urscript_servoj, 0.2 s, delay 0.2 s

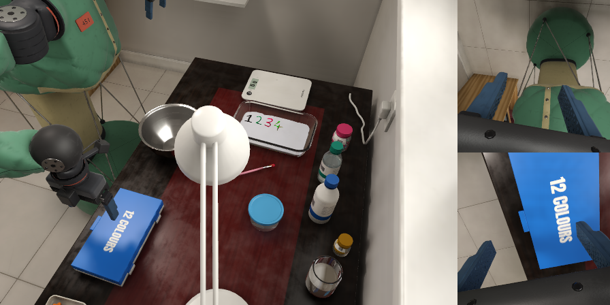R joints 81 107 -77 126 -85 92 116, 439 -638 115, 0 0 -100, 99 -11 0, 102. L joints 119 34 -95 139 131 -86 84, 365 52 232, -26 16 -95, -28 -95 -8, 66. Torso joints 480. Camera 839 -979 804, -14 63 -76, 98 21 -1
servoj([1.4102, 1.8614, -1.3403, 2.2045, -1.4921, 1.6015, 2.0294]) # right
rq_move(18) # right
servoj([2.0776, 0.5915, -1.6542, 2.4279, 2.2868, -1.5022, 1.4670]) # left
rq_move(103) # left
set_torso([0.480])

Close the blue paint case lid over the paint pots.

servoj([1.4605, 1.8452, -1.2839, 2.1944, -1.4421, 1.6970, 2.0412]) # right
rq_move(0) # right
servoj([2.0764, 0.5910, -1.6553, 2.4283, 2.2846, -1.5009, 1.4675]) # left
set_torso([0.482])
